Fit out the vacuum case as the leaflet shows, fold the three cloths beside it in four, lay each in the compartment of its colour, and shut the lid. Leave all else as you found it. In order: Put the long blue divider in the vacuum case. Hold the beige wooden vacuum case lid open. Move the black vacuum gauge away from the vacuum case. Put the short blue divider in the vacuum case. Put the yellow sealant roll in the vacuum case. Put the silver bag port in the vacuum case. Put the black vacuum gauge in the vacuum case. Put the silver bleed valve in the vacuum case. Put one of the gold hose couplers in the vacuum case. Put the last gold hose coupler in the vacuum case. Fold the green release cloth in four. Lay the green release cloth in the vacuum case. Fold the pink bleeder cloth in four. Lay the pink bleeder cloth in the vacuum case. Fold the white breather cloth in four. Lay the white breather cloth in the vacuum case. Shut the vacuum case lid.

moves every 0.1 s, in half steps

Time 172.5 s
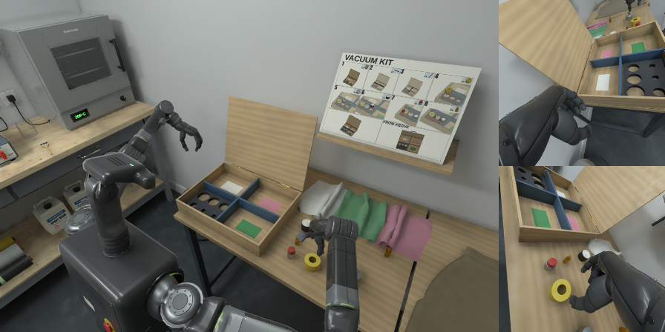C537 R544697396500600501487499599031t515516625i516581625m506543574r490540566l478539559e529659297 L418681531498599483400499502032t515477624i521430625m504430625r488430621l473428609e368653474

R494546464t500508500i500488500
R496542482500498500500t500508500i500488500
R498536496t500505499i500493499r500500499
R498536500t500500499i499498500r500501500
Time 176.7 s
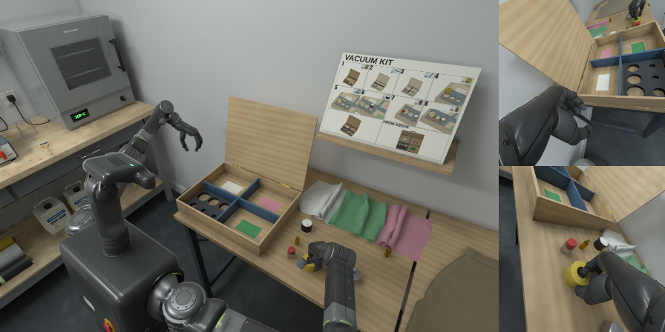C537 R544717391500600501485499599000t513536624i519558626m506544566r490540559l479540553e527662293 L418681531498599483400499502032t515477624i521430625m504430625r488430621l473428609e368653474

R496450502t505514496i499485494m500500497r500501498l500501498
R492440504t506509497i501491497
R490438506t506511497i502490497m500501498r499501499
R490436508t504513496i502488496l500501499e506484510
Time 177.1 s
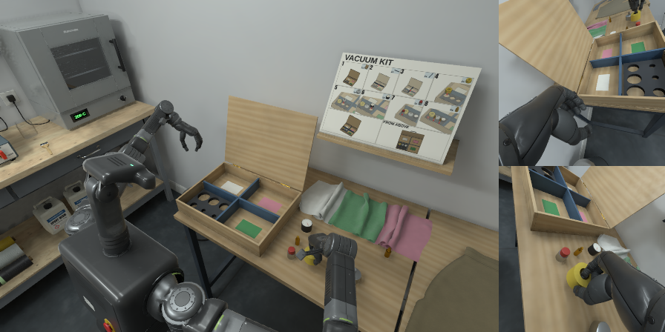C537 R543706391500600501485499599002t517535625i516559626m506545563r490541557l478541551e527661293 L418681531498599483400499502032t515477624i521430625m504430625r488430621l473428609e368653474

R480442516t501515495i502485495r499501499
R466452528t500516494i503483493r500501499
R454460534t500518493i503481492r500501499
R452462538t501520492i504479491
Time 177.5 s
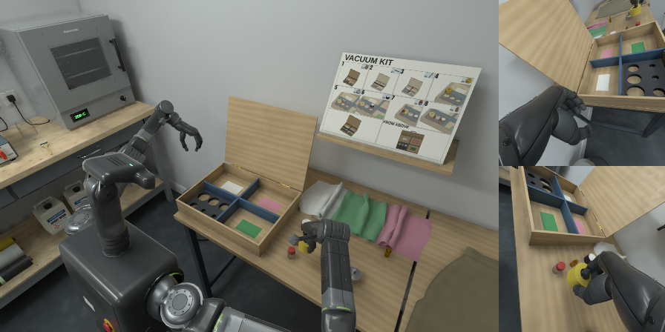C537 R537696397500600500485500599001t517535624i516559626m506545563r490542556l478542551e529658297 L418681531498599483400499502032t515477624i521430625m504430625r488430621l473428609e369653474

R440470546t501520493
R424484560
R414494568
R410496572e516480574
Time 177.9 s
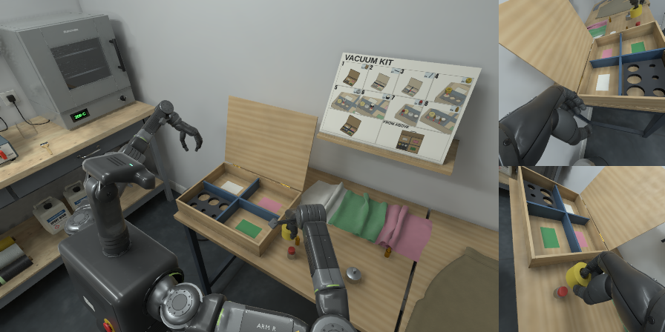C537 R522692409500600500485500599001t517536624i518559626m506545563r490543556l478542551e532656308 L418681531498599483400499502032t515477624i521430625m504430625r488430621l473428609e369653474

R410496570
R408494570
R408496570
R410498570e498480596
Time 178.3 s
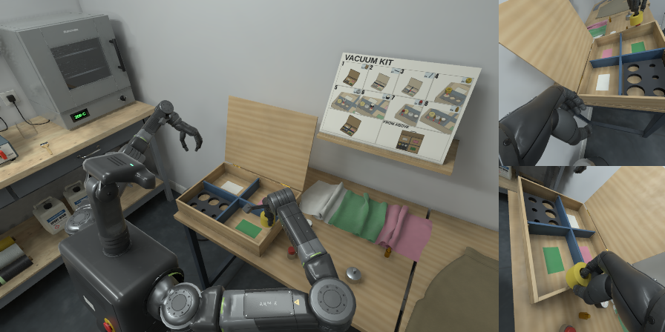C537 R504692424500600500485500599001t517536624i518559626m506545563r490543556l478542551e534652326 L418681531498599483400499502032t515477624i521430625m504430625r488430621l473428609e368653474

R412500570e490480602
R414500568e484482600
R410500570e476486606
R412498570e468482604
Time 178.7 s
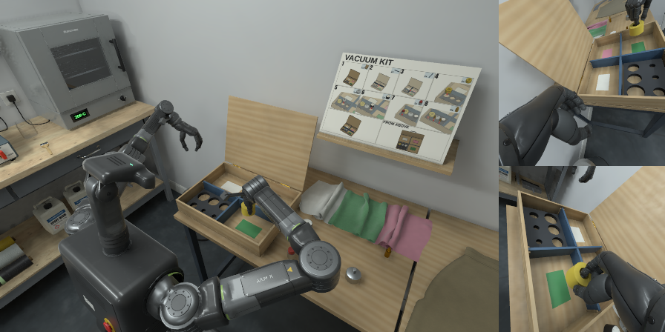C537 R486693439500600500485500599001t517536624i518559626m506545563r490543556l478542551e531648348 L417681532498599483400499502032t515477624i521430625m504430625r488430621l473428609e368653474

R412496570
R412496572
R412496572
R412496570e438490594
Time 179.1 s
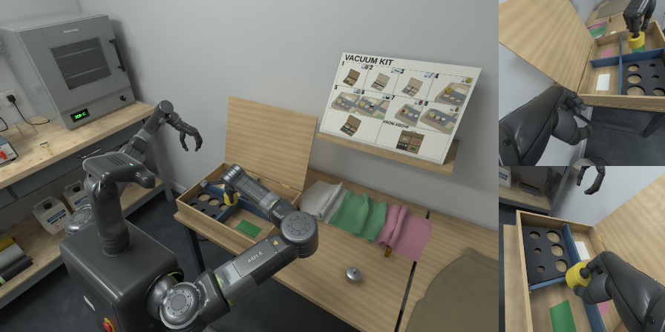C537 R467692455500600500485500599001t517536624i518559626m506545563r490543556l478542551e522645369 L417681532498599483400499502032t515477624i521430625m504430625r488430621l473428609e368653474

R412496568
R412498568
R412498568
R414496570e414498574
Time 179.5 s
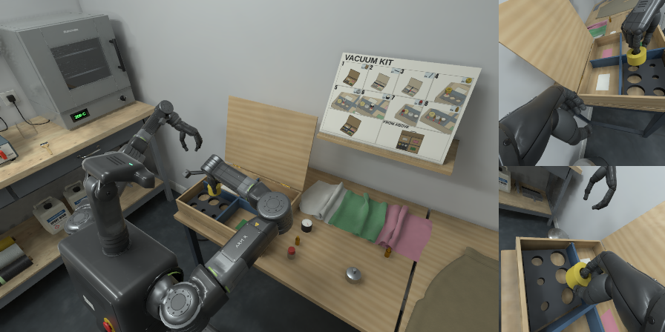C537 R449693470500600500485500599001t516536624i518559626m506545563r490543556l478542551e507645387 L417681532499599483400499502032t515477624i521430625m504430625r488430621l473428609e368653474

R428502558
R450512540
R468518526
R470518522
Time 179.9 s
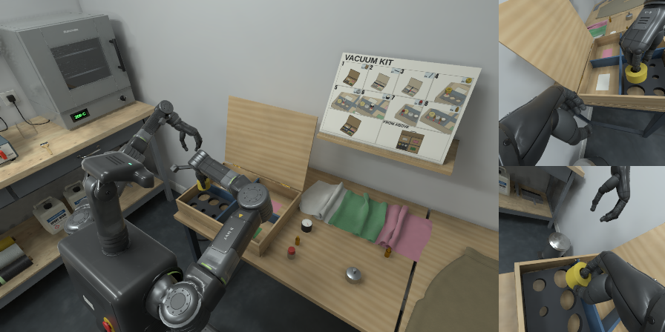C537 R437695481500600500485500599001t516536624i518559626m506545563r490543556l478542551e494646397 L417681532499599483400499502032t515477624i521430625m504430625r488430621l473428609e368653474

R476524514
R488532506e490538512
R500536498e502544506
R504538496
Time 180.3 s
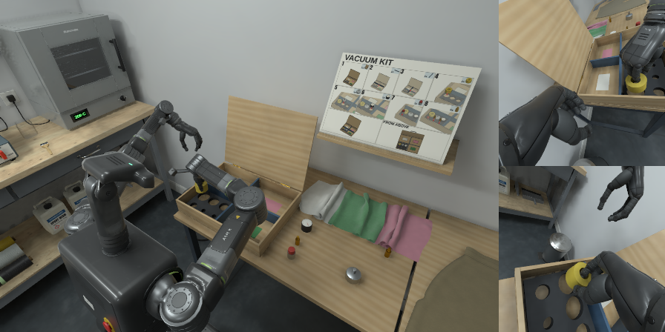C537 R434702483500600500485500599001t516536624i518559626m506545563r490543556l478542551e492652399 L417681532498599483400499502032t515477624i521430625m504430625r488430621l473428609e368653474

R502536496
R500540496
R500528496e500530502
R500512496
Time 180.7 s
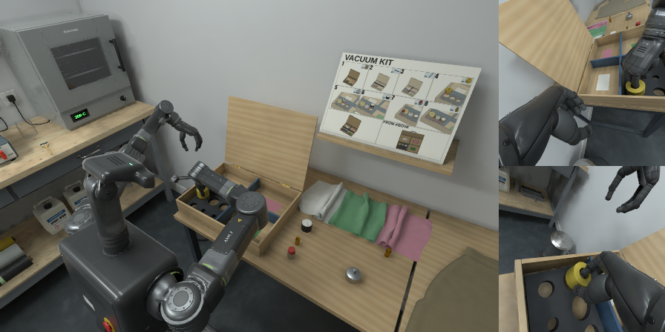C537 R434710483500600500485500599001t516536624i518559626m506545563r490543556l478542551e492658400 L417681532499599483400499502032t515477624i521430625m504430625r488430621l473428609e368653474

hold
hold
hold
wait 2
Rt503519493
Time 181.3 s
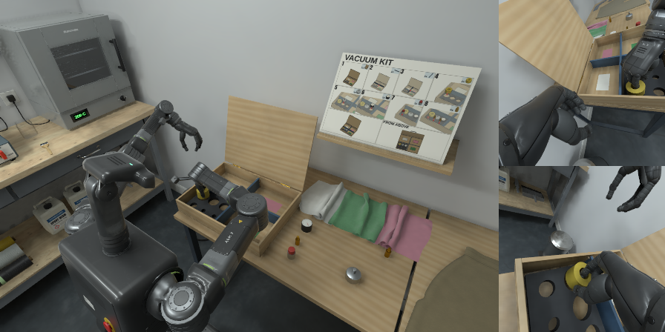C537 R434710483500600500485500599001t516536624i518559626m506545563r490543556l478542551e492658400 L417681532499599483400499502032t515477624i521430625m504430625r488430621l473428609e368653474

R502496496
hold
hold
hold
R502498496502500500500
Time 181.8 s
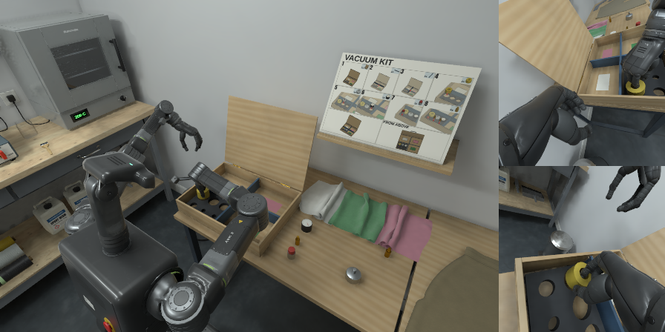C537 R434710482500600501485499599001t517536624i518559626m506545563r490543556l478542551e492658399 L417681532499599483400499502032t515477624i521430625m504430625r488430621l473428609e368653474

R502500494508500498500
R500500492512500496500
R498500492512500496500
R498502494508500498500
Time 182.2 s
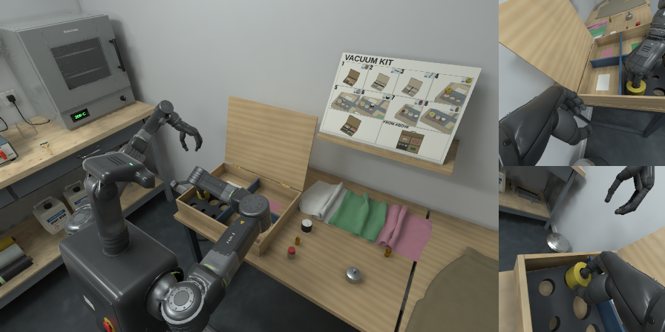C537 R434710482503600508485493599001t517536624i518559626m506545563r490543556l478542551e494659398 L417681532498599483400499502032t515477624i521430625m504430625r488430621l473428609e368653474

R500506496
R500508496
R502508496
R500506496
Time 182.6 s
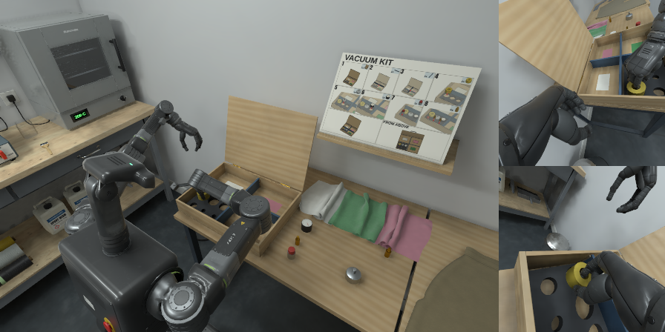C537 R434713482503600508485492598001t517536624i518559626m506545563r490543556l478542551e494660398 L417681532499599483400499502032t515477624i521430625m504430625r488430621l473428609e368653474

R500506496
R500506496
R500506498
R500506498
